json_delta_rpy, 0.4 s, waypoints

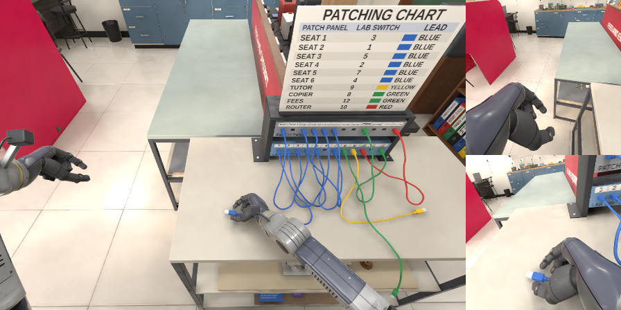R 471 -7 839, 13 69 -71, 98 -19 0, 14, tips 15 26 124, 16 67 126, 7 44 75, -10 41 66, -22 39 59. L 457 370 1062, 28 -45 -85, -85 -53 0, 15, tips 15 -26 124, 15 -68 126, 6 -43 74, -10 -40 66, -21 -39 60. Base. Head 0 47. Camera 112 1 1493, 68 0 -73, 0 -100 0

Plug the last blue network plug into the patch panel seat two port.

{"right": {"position": {"x": 0.4, "y": 3.6, "z": -11.1}, "rotation": {"roll": 0.0, "pitch": -0.1, "yaw": -0.1}, "grip": 0.02, "thumb": {"thumb_x": -0.7, "thumb_y": 8.0, "thumb_z": 0.1}, "index": {"index_x": 0.1, "index_y": -10.9, "index_z": 0.2}, "middle": {"middle_x": 0.0, "middle_y": 0.0, "middle_z": 0.1}, "ring": {"ring_x": -0.1, "ring_y": 0.2, "ring_z": -0.1}, "little": {"little_x": 0.2, "little_y": 0.0, "little_z": 0.1}}, "left": {"position": {"x": -0.4, "y": -0.5, "z": 0.4}, "thumb": {"thumb_x": 0.1, "thumb_y": 0.2, "thumb_z": 0.0}, "index": {"index_x": -0.2, "index_y": 0.7, "index_z": -0.1}, "middle": {"middle_x": 0.0, "middle_y": 0.0, "middle_z": 0.1}, "ring": {"ring_x": -0.7, "ring_y": 0.0, "ring_z": 0.0}, "little": {"little_x": 0.2, "little_y": 0.0, "little_z": 0.1}}, "head": {"pan": -0.2, "tilt": -0.1}}
